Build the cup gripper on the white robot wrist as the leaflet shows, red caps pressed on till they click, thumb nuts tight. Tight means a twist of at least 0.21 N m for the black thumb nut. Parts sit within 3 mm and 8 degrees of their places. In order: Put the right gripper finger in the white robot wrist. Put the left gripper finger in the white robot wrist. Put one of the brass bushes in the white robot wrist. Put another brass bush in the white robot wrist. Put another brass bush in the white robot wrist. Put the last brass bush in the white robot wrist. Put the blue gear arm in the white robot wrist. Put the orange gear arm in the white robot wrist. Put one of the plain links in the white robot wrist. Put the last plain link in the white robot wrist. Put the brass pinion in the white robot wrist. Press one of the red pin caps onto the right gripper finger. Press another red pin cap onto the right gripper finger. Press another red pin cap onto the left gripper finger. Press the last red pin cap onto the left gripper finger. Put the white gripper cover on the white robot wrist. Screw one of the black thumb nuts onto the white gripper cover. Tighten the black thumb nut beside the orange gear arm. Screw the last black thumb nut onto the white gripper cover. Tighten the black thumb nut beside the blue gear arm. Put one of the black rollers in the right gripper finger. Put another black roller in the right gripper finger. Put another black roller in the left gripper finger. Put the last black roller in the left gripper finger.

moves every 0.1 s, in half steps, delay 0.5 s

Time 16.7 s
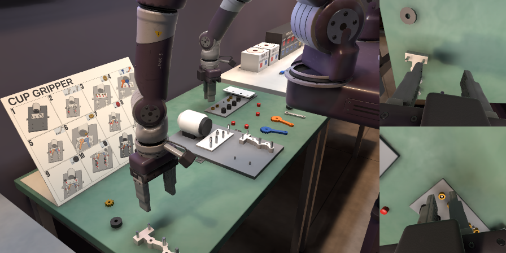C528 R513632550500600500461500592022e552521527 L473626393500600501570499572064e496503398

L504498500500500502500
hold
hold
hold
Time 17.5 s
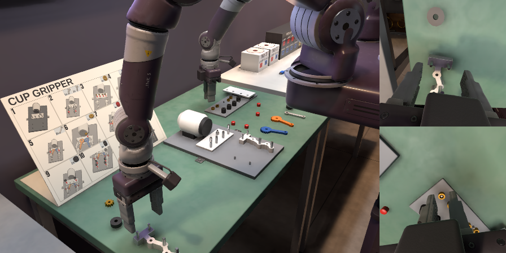C528 R513632550500600500461500592022e552521527 L468631386500600500570500571064e494509394

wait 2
L498514496
L496528494
L496538496
L500542498
L504536500
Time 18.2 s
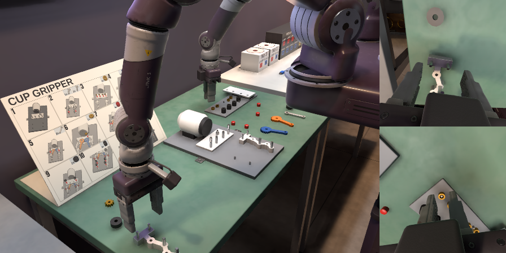C528 R513632550500600500461500592022e552521527 L468631386500600500570500571064e494509394

L504524500
L504512500
hold
hold
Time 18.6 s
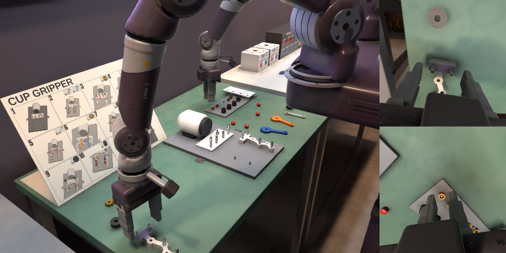C528 R513632550500600500461500592022e552521527 L467638385501600500570499571064e492517393

hold
L502498500500500500460
L502498500500500500460
L502496500500500500460
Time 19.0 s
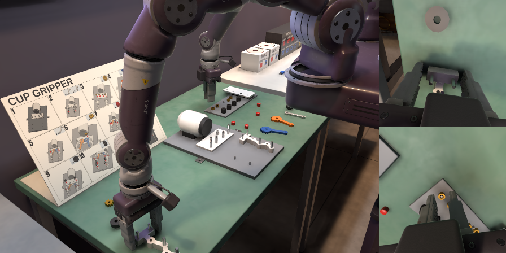C528 R513632550500600500461500592022e552521527 L468643385500600500570500571064e491520392

L502496500500500500490
L502498500500500502490
L504498502500500502490
L504498502500500500500
L502498500
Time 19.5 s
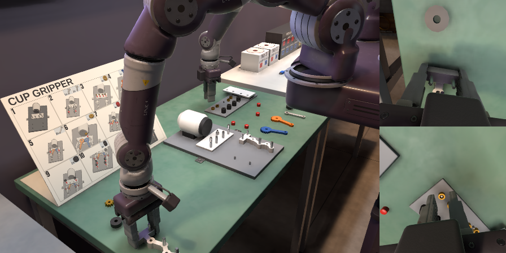C528 R513632550500600500461500592022e552521527 L468643385501600500570500571047e491520392

hold
hold
hold
L504476502
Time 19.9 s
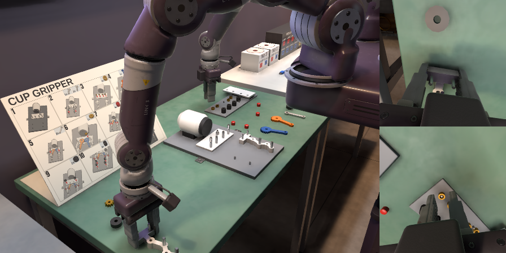C528 R513632550500600500461500592022e552521527 L468643385500600500570500571047e491520392

L508456508
L519458525
L532470542500498500500
L545482560500496500500
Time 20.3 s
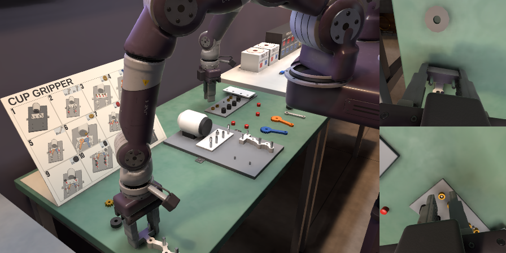C528 R513632550500600500461500592022e552521527 L467643385500600500570500571047e491520392

L554490575500496498500
L562492583500496498500
L564492587
L564492587502496500500
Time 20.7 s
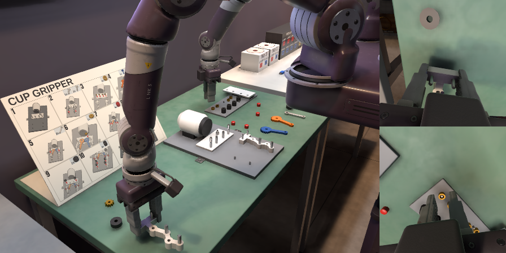C528 R513632550500600500461500592022e552521527 L471635390500600500570500572047e493512396

L564492587
L566494585500496500500
L564494585500496498500
L562492587502496498500
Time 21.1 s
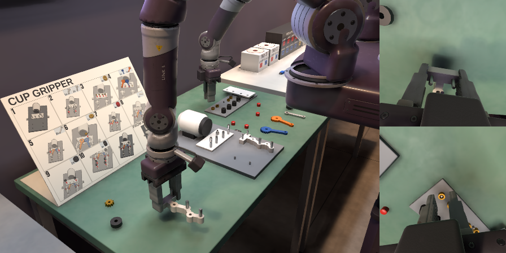C528 R513632550500600500461500592022e552521527 L481634406500600499568501574047e494508405

L562492585502496500500
L564494585502496500500
L564494585502496498500
L560494585502496498500
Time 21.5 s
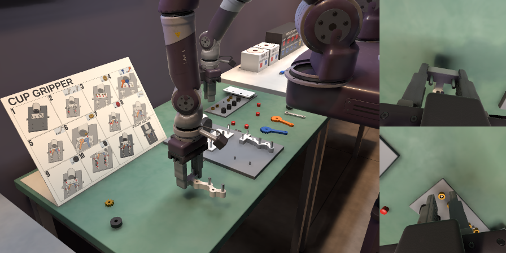C528 R513632550500600500461500592022e552521527 L496632428500600499565501576047e499505427

L558494583502496498500
L549500570
L539508556502498498500
L526524535
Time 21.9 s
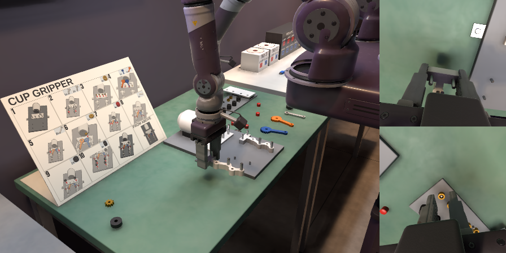C528 R513632550500600500461500592022e552521527 L509631447500600499562501578047e510504448

L513532519502498500500
L504522506
Le483508529
L502500498
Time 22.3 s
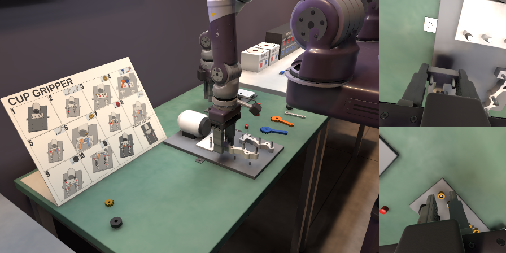C528 R513632550500600500461500592022e552521527 L520631463500600499561500580047e522504462

hold
hold
L500502496
L500506494
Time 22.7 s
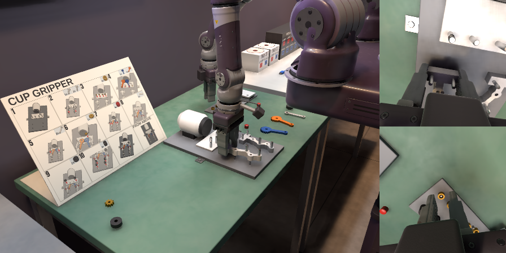C528 R513632550500600500461500592022e552521527 L521636465500600500560500580047e522509465

L500508496500502500500
L500506498
L502504500
L502504498
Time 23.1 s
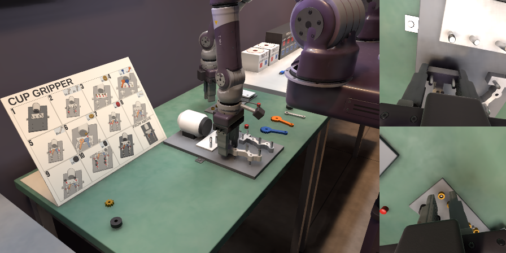C528 R513632550500600500461500592022e552521527 L522637465500600500560500580047e522510465

L502502498
L502500498
hold
hold
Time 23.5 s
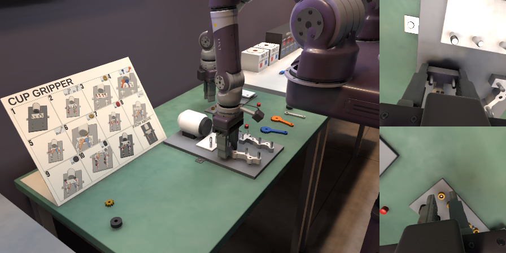C528 R513632550500600500461500592022e552521527 L521638465500600500561500580047e521511466

hold
hold
L502498496
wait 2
L502500496
R502498498 L502504496
L502506496
L502506496
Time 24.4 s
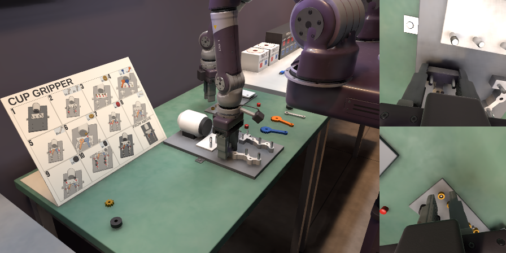C528 R513632550500600500461500592022e552521527 L521639465500600500560500580047e521512466

hold
hold
L502500496498500500513
hold
L502500500
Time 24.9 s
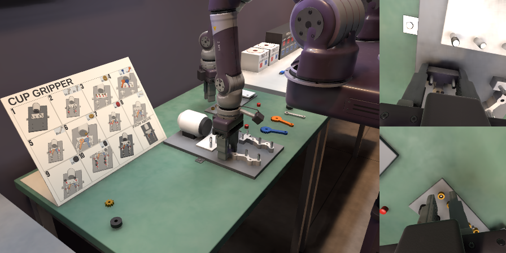C528 R513632550500600500461500592022e552521527 L521640465500600500560500580047e521513466

hold
hold
hold
R510508498
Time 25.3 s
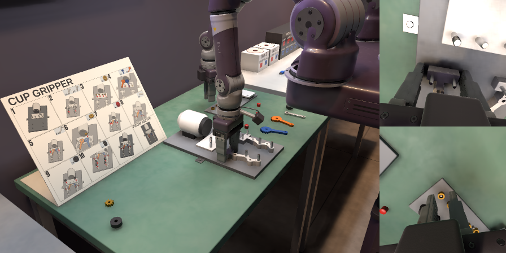C528 R513632550500600500461500592022e552521527 L522640464500600500560500580060e521513466

R518520499
R518532499
R514536499
R506530498
R502522498
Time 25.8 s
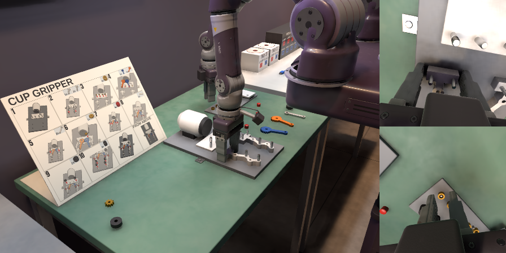C528 R513632550500600500461500592022e552521527 L522640465500600499560500580060e521513466

R502510498
hold
hold
hold
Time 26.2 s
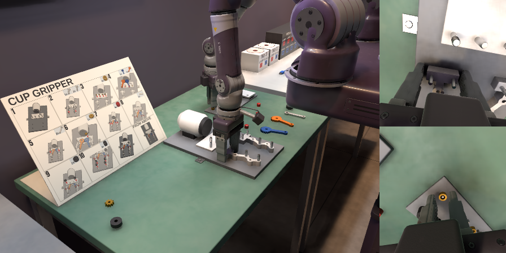C528 R517640550500600500461501592022e552527528 L522640465500600499560500580060e521513466

R500498500500500500478
hold
hold
hold
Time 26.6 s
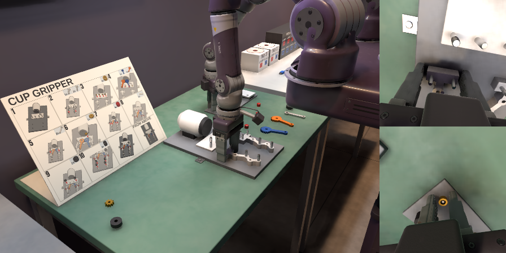C528 R517642550500600500461500592022e552528528 L522640465500600499560500580060e521513466

hold
hold
R502476498 L500478498
R502454494 L500456498
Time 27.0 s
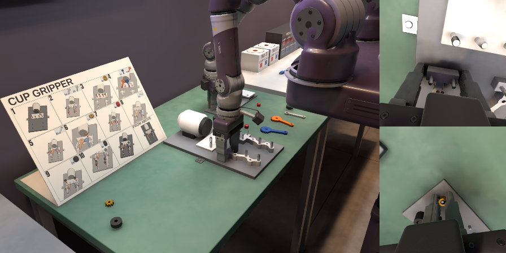C528 R517642550500600500461500592012e552528528 L522640465500600499560500580060e521513466

R505450476500502500500 L496438496
R510456454500504500500 L490430492502500500479
R514468427500506500500 L475450481
R514480407500508498500 L455476472500498500500
R515486397498508498500e493484470 L438494461e448496461
R515488395498508500500 L424502454498498500500
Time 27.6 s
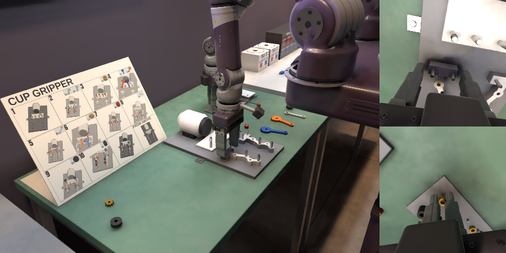C528 R517635548500600500461500592012e552521527 L521632464500600500560500580060e522505464

R517488395500510500500 L416504450498496500500
R521488395498510500500 L416504448500496502500
R521486397498510500500 L414502450500496502500
R519488405498508500500 L412502450
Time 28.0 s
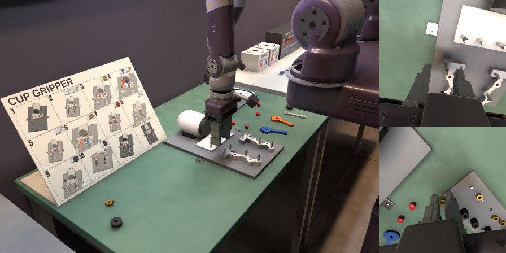C528 R520630530500600500466500594012e551511516 L512625459500600501560499580039e515498455

R514490425498506500500 L410502450500496500500
R511494446498504498500 L410502450
R505496472 L412502448500496502500
R504498492498502500500 L412504448
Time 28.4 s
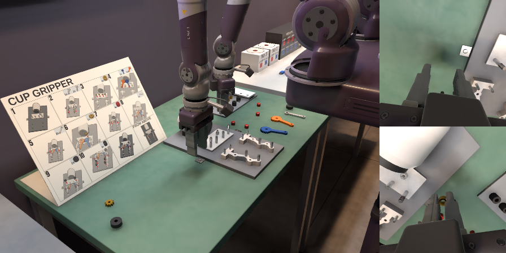C528 R524627508500600501474499596012e550505502 L494627447500600500557500582039e503500443

R504500500 L414504448498496502500
L414502448
L414502448498496502500
L418504450
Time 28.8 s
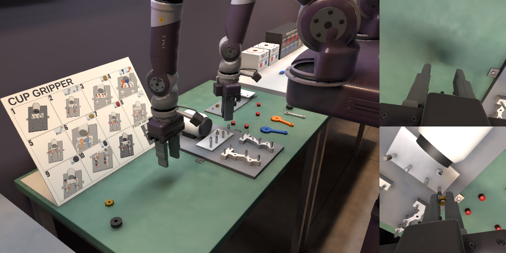C528 R525626495500600501477499597012e550503493 L474628436501600501555499583039e495504430

L428506457500498502500
L444510465500498502500
L463520476
L481526487
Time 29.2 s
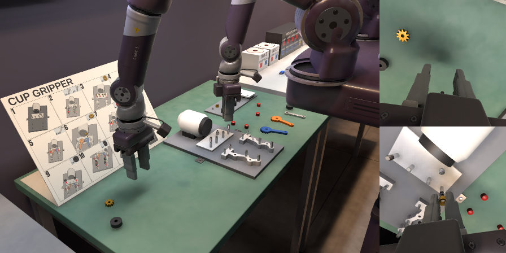C528 R525626495500600500477500597012e550503493 L455629424501600500553499585039e489510421

L492518496
L498504498
L502498500500498502500
hold
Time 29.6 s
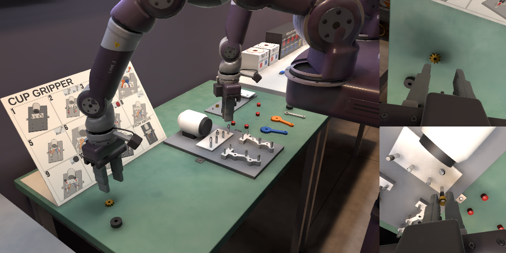C528 R525626495500600500477500597012e550503493 L442632416501600500552499585039e485519415

hold
hold
hold
hold
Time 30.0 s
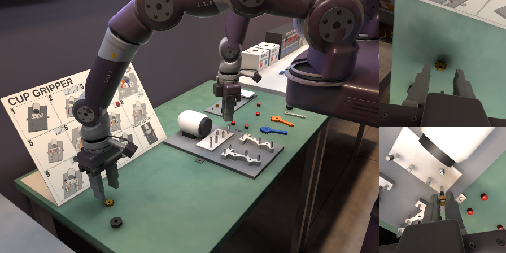C528 R525626495500600500477500597012e550503493 L441634415500600500552500586039e484522415

L504496502
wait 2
L502498500
hold
R504502500
R506508500
R506512498
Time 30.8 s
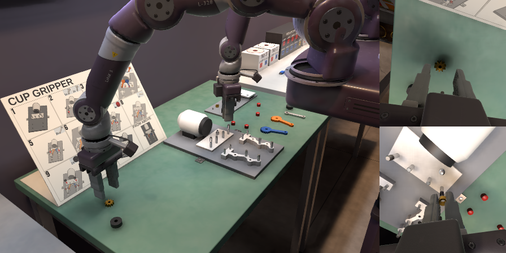C528 R525626495500600500477500597012e550503493 L441634416500600500551500586039e485522415

R506514498
R506512498
hold
R504502500
hold
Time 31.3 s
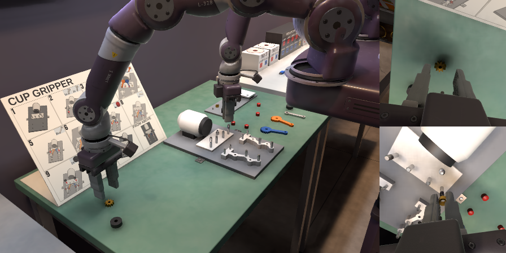C528 R526627495501600500477500597012e550504493 L441634416500600500551500586039e484522415

R502504500
R502506500
hold
hold
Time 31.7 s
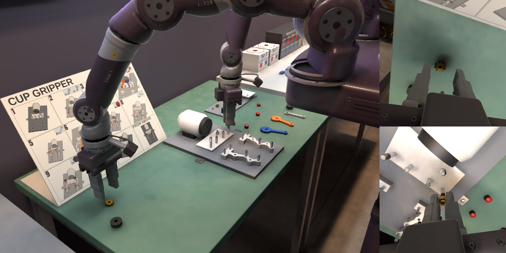C528 R526629495500600500477500597012e549506493 L441634416500600500551500586039e484522415

hold
R504506500
R502512500
R502514502
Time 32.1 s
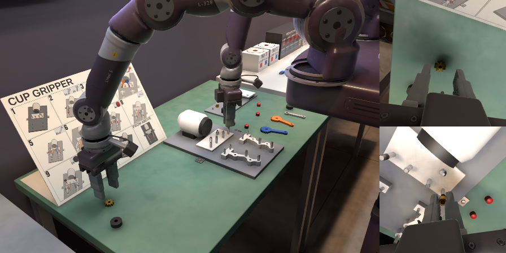C528 R526631495500600500477500597012e549507493 L441634416500600500551500586039e484522415

R502516502
R502518500
R502524500
R502526500
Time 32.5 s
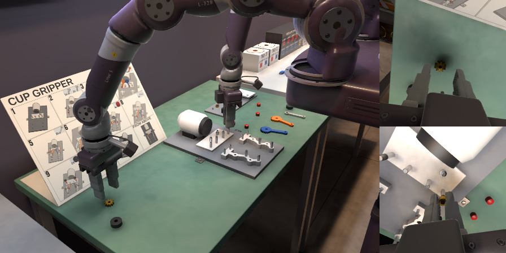C528 R526632495500600500477500597012e549508493 L441634416500600500551500586039e484522415

R502512500
R502506500
R502506500500500502510
R502504500500500502508
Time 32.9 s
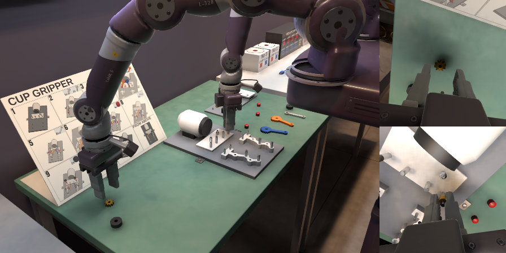C528 R526636495501600500477500597012e547512493 L441634416500600500551500586039e484522415

hold
hold
hold
hold
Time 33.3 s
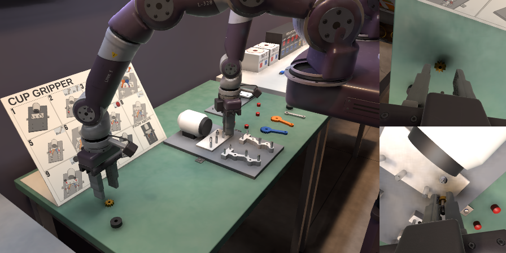C528 R526639495500600500477500597022e547514493 L441634416500600500551500586039e484522415

R504474500
R504450502
R504430506500498500500
R501424516500494498500
R498448546500484498500
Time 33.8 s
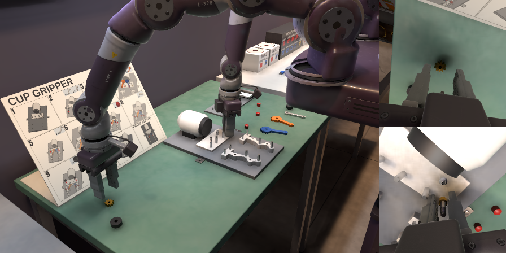C528 R526639495500600500477500597020e547514493 L441634416500600500551500586039e484522415

R494478576500476498500
R489498596500470500500
R489506608502464500500
R489508610502464500500
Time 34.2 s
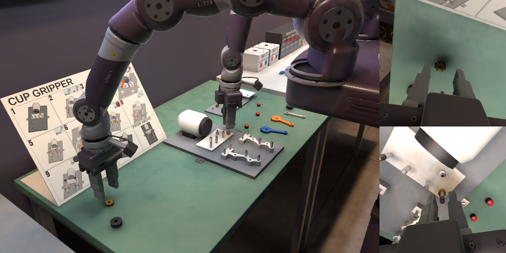C528 R526628496500600500476500597020e551502494 L441634416500600500551500586039e484522415

R489508608502464500500
R491508608502464500500
R491510610502464500500
R489510608502464500500
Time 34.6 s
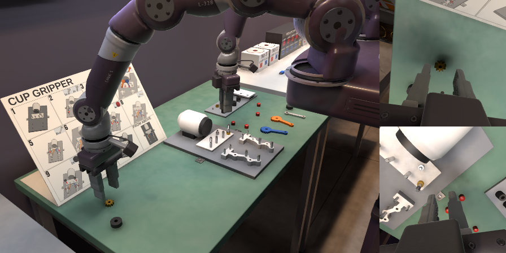C528 R524623510500600499461501592020e552502504 L441634416500600500551500586039e484522415

R489512600502468502500
R495522570502478502500
R498532538504488500500
R501522516504494500500
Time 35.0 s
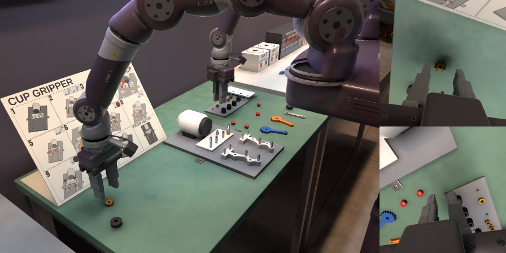C528 R521626536501600499435501576020e554510522 L441634416500600500551500586039e484522415

hold
hold
hold
R508510502
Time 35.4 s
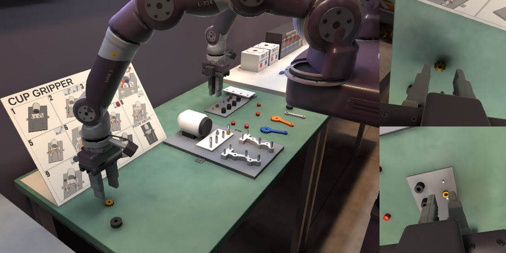C528 R519630554501600499421501561020e555519530 L441634416500600500551500586039e484522415

R514522505
R514532505
R512536505
R508530502
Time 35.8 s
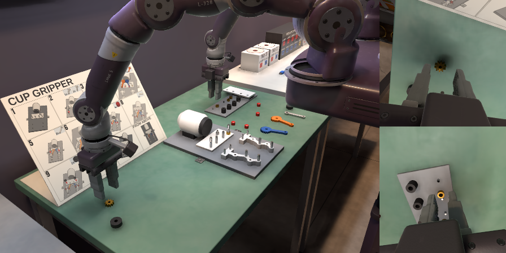C528 R519632555501600500420500560020e555520530 L441634416500600500551500586039e484522415

R504522500
R504512500
hold
hold
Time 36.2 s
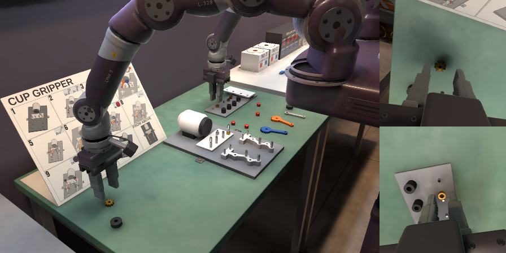C528 R521638555501600500420500560020e555525531 L441634416500600500551500586039e484522415

R502498500500500500480
hold
hold
hold
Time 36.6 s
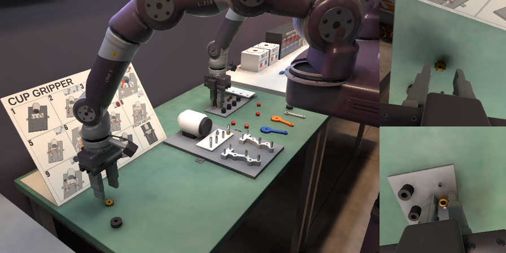C528 R521642556501600500420500560020e555528532 L441634416500600500551500586039e484522415

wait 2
R504476500
R504456496
R503450478500504500500
R502456456498506500500
